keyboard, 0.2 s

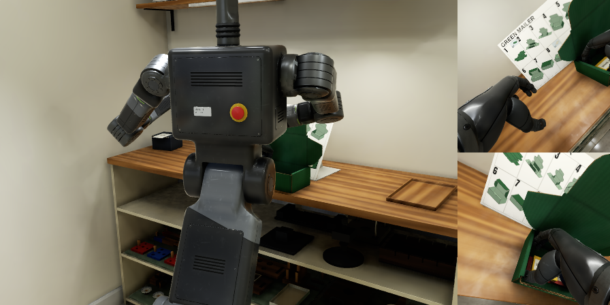R 97 487 1666, -12 98 17, 73 -3 68, 57, tips 15 11 125, 24 83 126, 6 83 126, -10 40 66, -21 40 59. L -91 381 1796, 13 99 0, -79 10 -60, 62, tips 15 -8 125, 24 -86 126, 6 -86 125, -10 -41 66, -21 -39 60. Base. Camera 1367, -1 25 97, 100 3 0

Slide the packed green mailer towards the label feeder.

R> x1 B 1 5 0.0
